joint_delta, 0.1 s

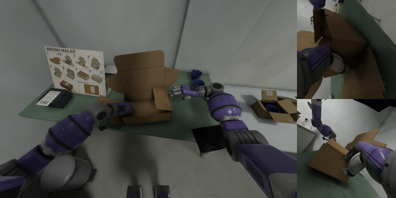R joints 51 23 -8 56 106 -92 -95, 507 -145 920, 7 70 -71, 3 71 70, 34, tips 15 23 124, 21 73 124, 4 71 125, -12 72 121. L joints 33 41 -37 107 44 -41 -57, 485 138 840, 60 11 -79, -17 99 1, 0, tips 16 -40 123, 20 -52 124, 3 -53 124, -12 -54 120. Torso joints 483. Base. Head 0 51. Camera 134 0 1369, 63 0 -77, 0 -100 0

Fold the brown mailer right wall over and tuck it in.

R449501493634454578543513t500494500i500512501m500506500r500506500 L491498499493488519493500t504473486i500519490m501504498r500502500 B500500500
